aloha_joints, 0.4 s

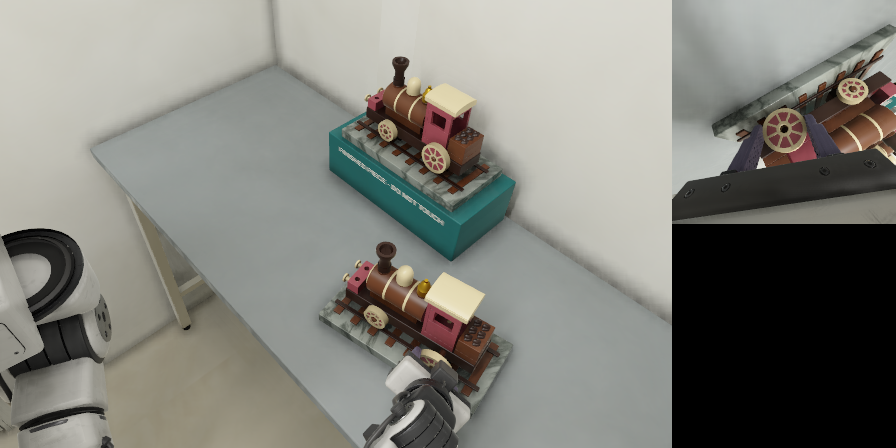R joints 108 74 -89 115 -77 57 170, 661 -239 58, 60 44 -66, -28 90 34, 57. Torso joints 603. Base. Camera 318 -462 813, 39 54 -74, 81 -58 0
[1.883, 1.291, -1.546, 2.006, -1.348, 0.992, 2.971, 0.51, 0.603, 0.000, 0.000, 0.000]

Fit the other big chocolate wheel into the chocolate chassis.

[1.874, 1.283, -1.542, 2.002, -1.351, 0.975, 2.976, 0.43, 0.603, 0.000, 0.000, 0.000]
